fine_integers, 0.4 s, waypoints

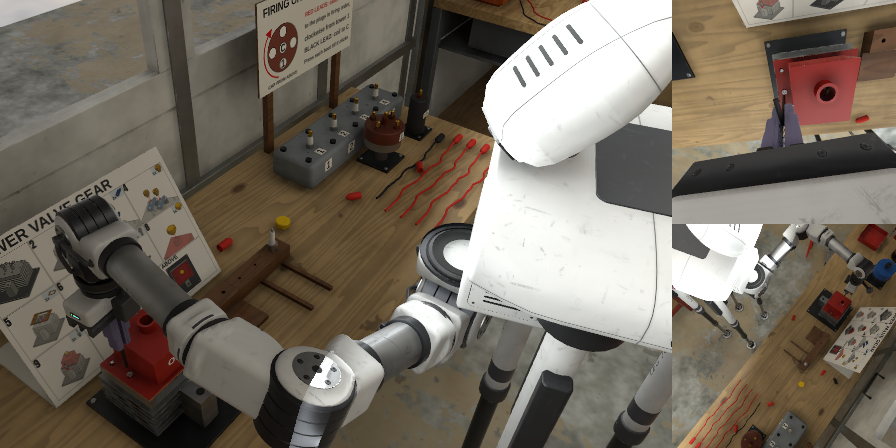R 709 186 211, 0 0 -100, -19 -98 0, 4. Base. Camera 256 667 957, 20 -74 -64, -95 -30 5
70927,18596,21091,-31262,2966,-8,431,0,0,0

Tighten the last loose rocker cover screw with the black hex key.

70939,18607,19364,-31265,2993,2,0,-46,-39,-3
